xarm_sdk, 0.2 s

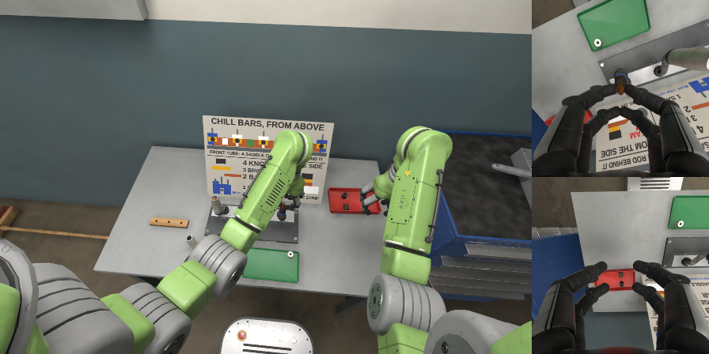R 463 -284 1042, 0 0 -100, -1 100 0, 35, tips 18 -26 146, 18 26 146, -18 26 146, -18 -25 146. L 496 -25 981, 0 0 -100, 36 93 0, 9, tips 18 12 146, 18 -12 146, -18 -6 144, -18 6 144. Base. Head 5 55. Camera 105 5 1667, 57 5 -82, 9 -100 0
right.set_servo_cartesian([463.5, -283.6, 1041.8, 179.8, 0.1, -179.6])
right.set_gripper_position(239)
right.move_thumb(18.3, -25.5, 146.0)
right.move_index(18.4, 26.0, 146.2)
right.move_middle(-18.4, 25.8, 146.5)
right.move_ring(-18.4, -25.1, 146.2)
left.set_servo_cartesian([495.5, -24.9, 981.0, -179.8, -0.1, 158.6])
left.set_gripper_position(59)
left.move_thumb(18.2, 12.4, 145.7)
left.move_index(18.4, -12.4, 145.5)
left.move_middle(-18.4, -5.8, 143.6)
left.move_ring(-18.4, 6.1, 143.8)
base.move(0.0, 0.0, 0.0)
head.move(4.9, 54.9)

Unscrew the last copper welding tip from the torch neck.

right.set_servo_cartesian([463.7, -283.5, 1041.6, 179.8, 0.1, -179.6])
right.set_gripper_position(240)
right.move_thumb(18.3, -25.6, 146.0)
right.move_index(18.4, 25.8, 145.9)
right.move_middle(-18.4, 25.9, 146.4)
right.move_ring(-18.4, -25.3, 146.2)
left.set_servo_cartesian([497.4, -22.0, 981.2, -180.0, 0.1, 168.1])
left.set_gripper_position(0)
left.move_thumb(18.2, 4.7, 142.5)
left.move_index(17.4, 1.3, 139.7)
left.move_middle(-18.4, 0.2, 140.3)
left.move_ring(-18.4, -0.7, 141.0)
base.move(0.1, 0.0, 0.0)
head.move(5.0, 54.9)
